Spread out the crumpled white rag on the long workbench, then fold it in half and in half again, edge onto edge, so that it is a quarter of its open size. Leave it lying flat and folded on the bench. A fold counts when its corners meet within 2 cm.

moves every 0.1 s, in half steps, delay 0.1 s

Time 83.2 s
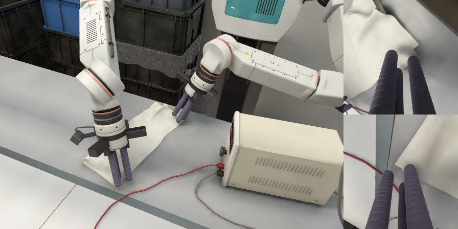C538 R483636356519594471437534570020e456552469 L517636422460591492581539544020e639590410

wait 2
R500500500
R500498500
hold
R500496500
hold
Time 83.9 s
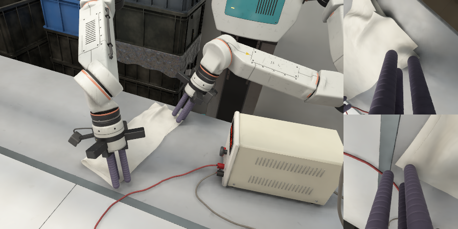C538 R482636355519594472437534570020e457552468 L517636422460591492581539544019e639590410

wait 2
R502496501
hold
R502494501
R498484508
R495472518
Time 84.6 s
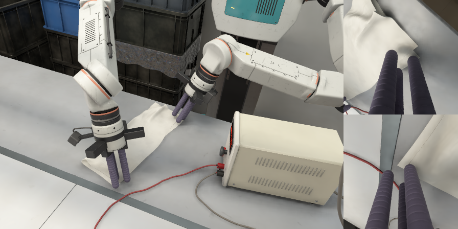C538 R482636355519594471437534570021e457551468 L517636422460591492581539544020e639590410

R490466522
R494468519
R498480512
hold
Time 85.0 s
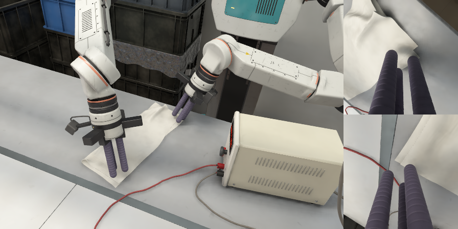C538 R480630359519594471437534570021e453547472 L517636422460591492581539544020e639590410

hold
hold
R508516491
R514532483
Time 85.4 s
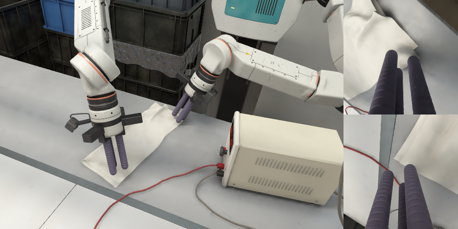C538 R480629359519594471437534570021e453547472 L517636422460591492581539544019e639590410

R515536486
R507526492
R502514497
R498502495
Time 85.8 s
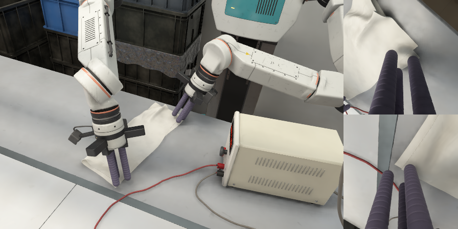C538 R482636356519594472437534570021e456550469 L517636422460591492581539544020e639590410

R497500494e510514490
R495500493
R497500494
R497500494
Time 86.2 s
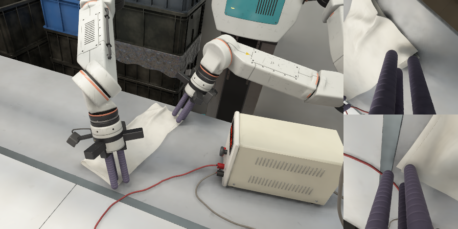C538 R481636354519594472437534570020e457552467 L517636422460591492581539544019e639590410

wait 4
R500498500
hold
R502496501
hold
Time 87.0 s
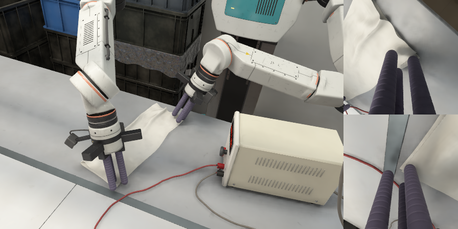C538 R481636353519594471437534570021e458552467 L517636422460591492581539544019e639590410

R501492503 L503500502
R502474508 L508478502
R506456515502500501505 L515450502e505476487
R507456525505498507500 L518430501e507470483
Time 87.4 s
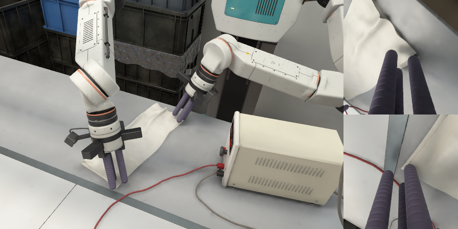C538 R481634354519594471438534570021e457551468 L518635422460591492581539544020e639589409

R507468536509496512516 L521424500499498502500e508464482
R506480547514492520500 L518416496498496503500e507458479
R502490557518490524510 L518412496500494504500e506452478
R503494559521490523500 L519410495501494503500e506450478
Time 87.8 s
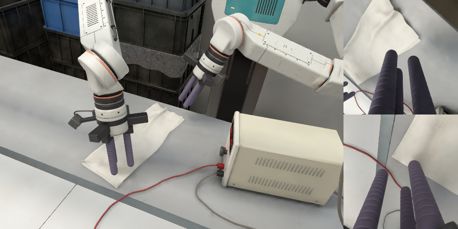C538 R482627361511597478433524570037e455543469 L522618422459591490579541545020e641581405

R503494559521492523510 L520412493501496503500e511440476
R504494550518492522500 L522428489499496502500e522420473
R504496541515494518500 L526444487499496502500e531420478
R503498539514494515504 L526450483e535442487
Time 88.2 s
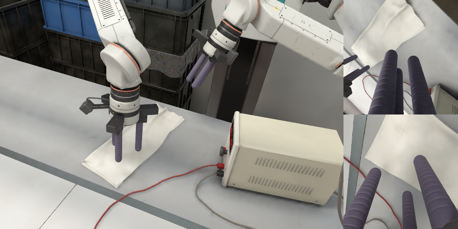C538 R482626373495600492426502567057e455537469 L526600420457589488576543548020e644567399

R502498540516494516500 L537450471501498503500
R501498542518494517504e515492486 L551448458498496503500
R504496541516494516500e516494484 L562452448
R504498541517494514505e516494484 L565456442499498502500
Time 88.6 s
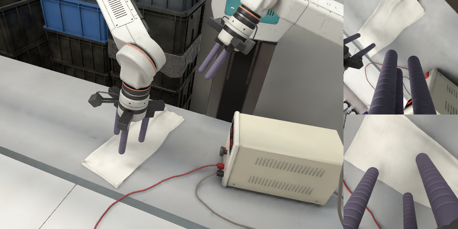C538 R482626382483599503424485563065e457534467 L534589413455588487574545550020e655556398

R502498540517494514500 L567460439499498502500
R502498540516494516504 L567460439499496502500e568488522
R502498540516494516500 L566460441499496502500e565494523
R502498540515494513505 L566460441499498502500e560490525
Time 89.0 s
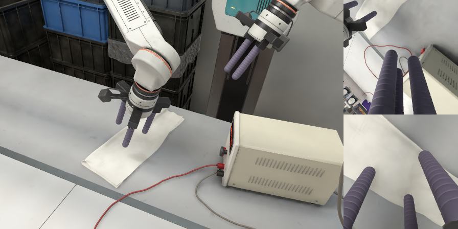C538 R483626391472595514423469556074e460531465 L548580399454588485572547551020e671552402

R501500542517496514500 L566460441499498502500e559488526
R502498538515496513500 L561462445499496502500e546488524
R501498523509496508500 L538476466
L512492491
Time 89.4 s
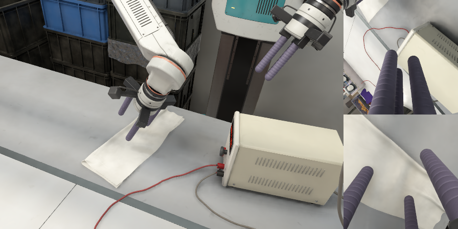C538 R483626399461589524425455549079e463528462 L563571386453587484570548552020e684550408

R498500503
hold
hold
hold
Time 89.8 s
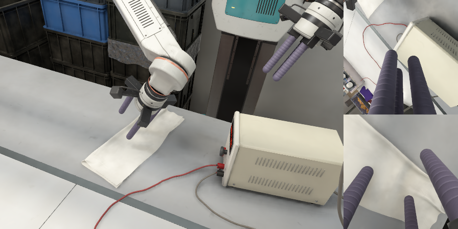C538 R483626400460588525425453548079e464528462 L564571384453587483570548552020e685549408

L498498503
R498498503 L497498505
hold
hold
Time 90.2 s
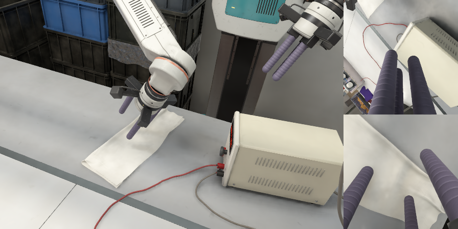C538 R483626400461588525425453548079e463528462 L564571385453587483570548552020e685549408

hold
R502512501
R500524500
R500530500500498500500
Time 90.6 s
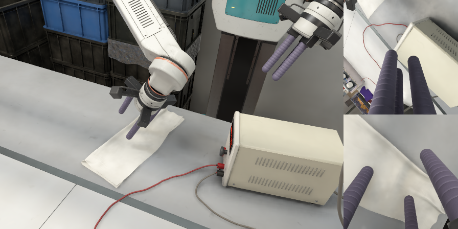C538 R483627400461589525425453548079e464529461 L564570385453587483570548552020e685549408

R500528500
R502528501e504530493
R502526501500498500488
R503518499
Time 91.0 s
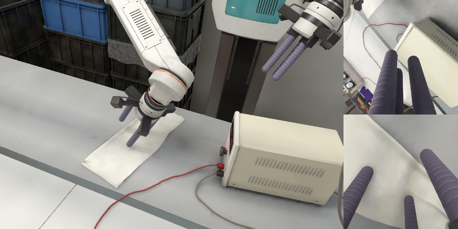C538 R484634399460588525425453547079e464533460 L564571385453587483570548552020e685549408

R504510500500500500477
R504510500
R503506499500500500489
R504508500
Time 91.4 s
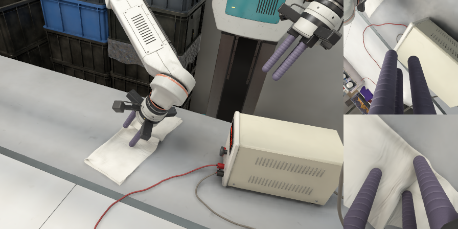C538 R484636399460588525425453546055e465535459 L564571385453587483570548552020e685549408

R504506500500500500488
R503508502
R502506501500500500488
R504508500
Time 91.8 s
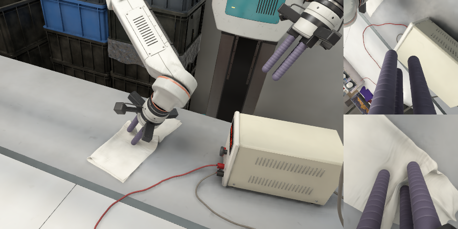C538 R485636398460588525425453546032e466535458 L564571385453587483570548552020e685549408

R504506500500500500490
R506508501500500500490
R504508500500500500494
R503508502500500500494
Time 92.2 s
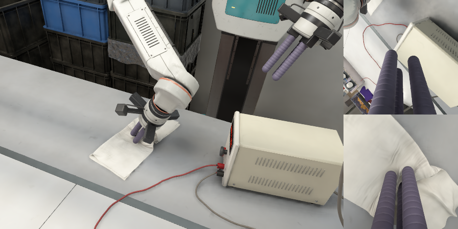C538 R486637397460588525425453546012e467536457 L564571385453587483570548552020e685549408

R502508504500500500495
R500508504499500497495
R500508504499500497495
hold
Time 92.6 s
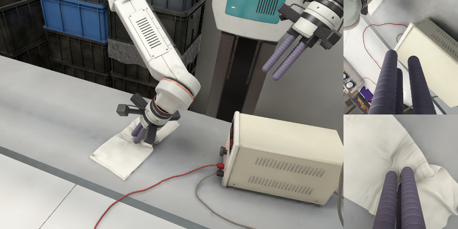C538 R487637397460588524425453546010e468536457 L564571385453587483570548552020e685549408

hold
R497478498490500506500
R493446492477500512500e488460514
R486424480472500516500e489454515
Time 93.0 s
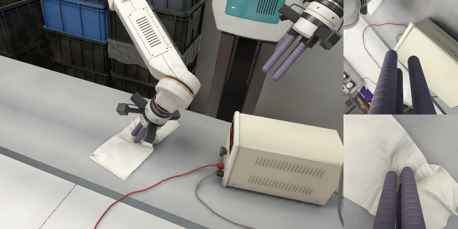C538 R487636397458588522426453548010e467534458 L564571385453587483570548552020e685549408

R480420470472500516500e496454511
R475420463474500517500e500460509 L501496503
R473424459475500516500e501466507
R472428456478500515500e504470505
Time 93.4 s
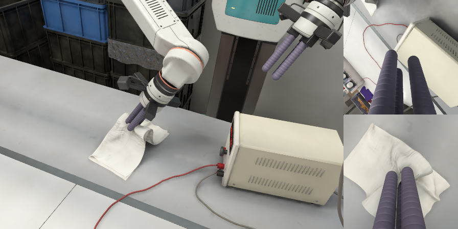C538 R482619390447585503432455557010e465523461 L564570385453587483570548552020e685549408

R471430454480500511500e505476503
R471434454483500509500e507482499
R471438454486500508500e509486496
R474450460490500506500e507494495
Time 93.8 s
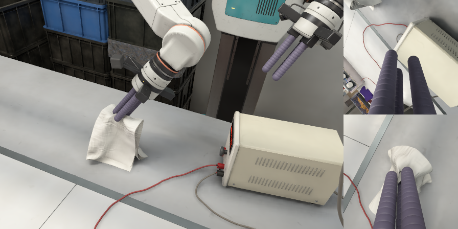C538 R476604380440579491436458564010e465516463 L564570385453587483570548552020e685549408

R479462468493500505500e505502496
R491480488e505502496
R505500512
R518512533
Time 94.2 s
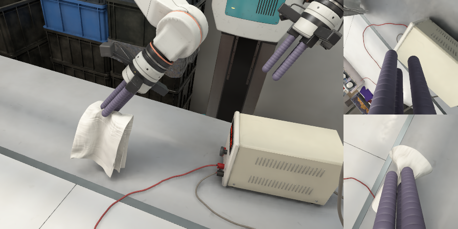C538 R472596373437577487437459566009e466515463 L564570385453587483570548552020e685549408

R528520548
R534522558e493496508
R536522562e493496508
R535526564e499498502
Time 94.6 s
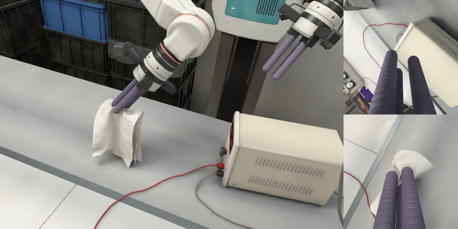C538 R477600382437576486437460566009e465513465 L564570385453587483570548552020e685549408

R534528561
R534534558
R535538556e501510494
R531544554
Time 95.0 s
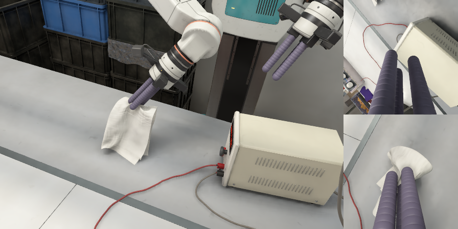C538 R485607395437576487437460566009e465511466 L564570385453587483570548552020e685549408

R528550552
R529552551
R530552552e510524483
R530550552e511528481
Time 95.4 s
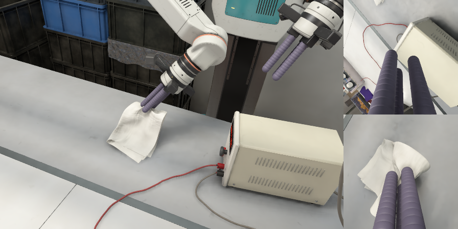C538 R492617406437576487437459566009e467514463 L564570385453587483570548552020e685549408

R527548550e514526480
R528542548e515522481
R530536549e514520483
R530526549e516510484
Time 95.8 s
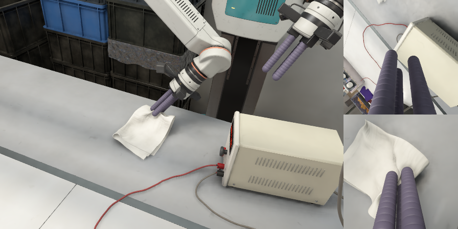C538 R499628417437576487437459566009e470519459 L564570385453587483570548552020e685549408

R526516547e518508485
R515508529
hold
hold
